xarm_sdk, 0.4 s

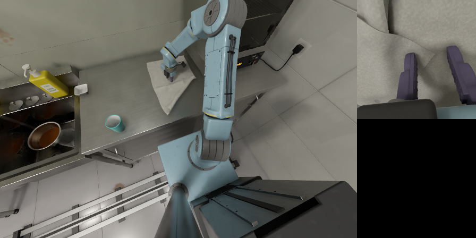R 564 -1 14, 4 2 -100, 93 37 4, 34. Camera -2 162 608, 42 -16 -90, -36 -93 0
arm.set_servo_cartesian([564.1, -1.1, 14.5, 177.8, -0.1, 111.7])
arm.set_gripper_position(396)

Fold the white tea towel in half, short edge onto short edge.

arm.set_servo_cartesian([564.1, -1.0, 11.7, 177.9, 0.1, 111.7])
arm.set_gripper_position(325)
